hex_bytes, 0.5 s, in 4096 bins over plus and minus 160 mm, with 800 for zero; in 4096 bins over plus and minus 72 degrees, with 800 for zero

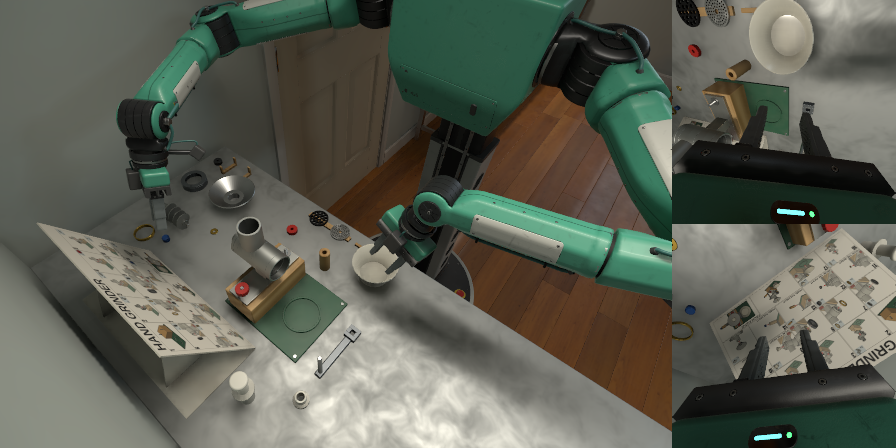R -364 624 519, -6 91 -40, 52 -32 -79, 41. L 113 677 459, -35 94 5, 60 26 -75, 43. Base. Camera 864, 1 77 63, 100 -2 0

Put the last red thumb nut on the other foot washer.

7D27D97DD7E07C37519FC7A21D4BE085B853CEA952800800800
